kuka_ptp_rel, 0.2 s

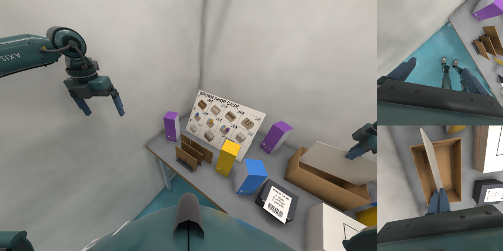R joints 30 69 -12 65 -115 99 105, 401 -634 232, 1 -1 -100, -83 56 -1, 2. L joints 113 54 -103 93 -76 95 -142, 478 299 386, -1 1 -100, -1 -100 -1, 110. Torso joints 473. Base. Head 0 42. Camera 113 0 648, 74 0 -67, 0 -100 0

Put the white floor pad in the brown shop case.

R: PTP_REL {A1 -12.33, A2 1.03, A3 7.81, A4 6.08, A5 0.82, A6 -6.53, A7 6.51}
R: GRIP(0.3)
L: PTP_REL {A1 0.06, A2 0.05, A3 0.02, A4 0.08, A5 0.02, A6 0.05, A7 0.04}
